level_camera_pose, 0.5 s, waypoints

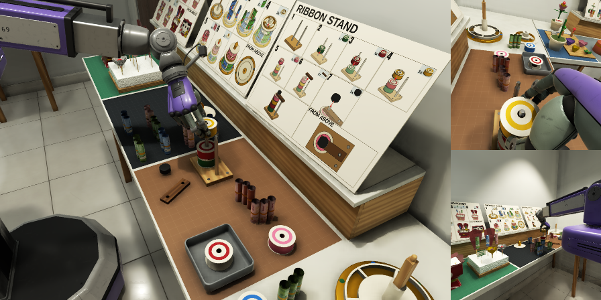R -57 480 723, 42 91 2, 3 1 -100, 51, tips 15 13 122, 24 79 123, 6 78 123, -8 29 69, -17 31 60. Base. Camera 616, 0 61 79, 100 0 0
R486620431542591502503501400051t500500500i500500500m500500500r500500500l500500500 B500500500

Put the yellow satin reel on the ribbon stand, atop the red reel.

R486631431542591502503501400037t500501500i500496500m500499500r500501502l500500505
